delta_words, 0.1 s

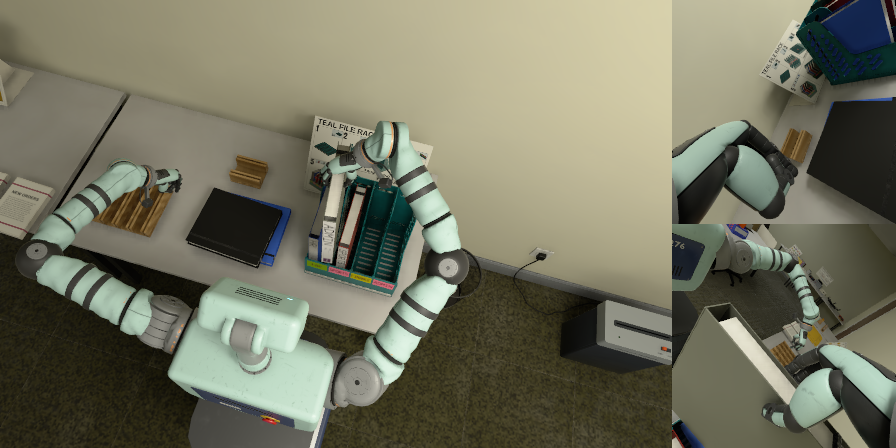R 55 954 569, -2 100 1, -100 -2 7, 26, tips 14 23 104, 18 63 105, 2 61 106. L -421 1211 685, 0 100 1, -72 0 -69, 0, tips 18 -37 67, 15 -40 104, 6 -37 62. Base. Camera 1523, 5 90 43, 100 -5 0

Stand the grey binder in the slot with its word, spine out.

R right 56 up 3 away 1 cw 3 close 15t500525490i500492499m501483493 L near 1t499500501i500500501m500500500 B500500500
